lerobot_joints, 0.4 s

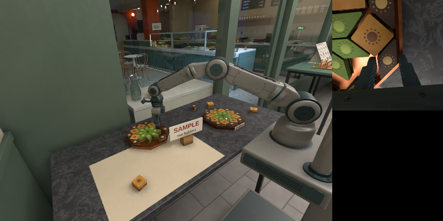R joints -28 61 3 56 -3 62 -11, 654 331 897, 1 0 -100, 67 -75 0, 35. Torso joints 545. Base. Camera -89 812 1415, 72 -53 -44, -61 -79 -6
{"j1.pos": -27.6, "j2.pos": 60.9, "j3.pos": 3.3, "j4.pos": 56.5, "j5.pos": -3.2, "j6.pos": 62.3, "j7.pos": -11.2, "grip.pos": 32, "t1.pos": 544.8, "forward.pos": 0.0, "left.pos": 0.0, "turn_left.pos": 0.0}

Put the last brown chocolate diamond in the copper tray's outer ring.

{"j1.pos": -26.8, "j2.pos": 58.3, "j3.pos": 3.1, "j4.pos": 57.4, "j5.pos": -2.9, "j6.pos": 63.9, "j7.pos": -10.6, "grip.pos": 32, "t1.pos": 544.8, "forward.pos": 0.0, "left.pos": 0.0, "turn_left.pos": 0.0}
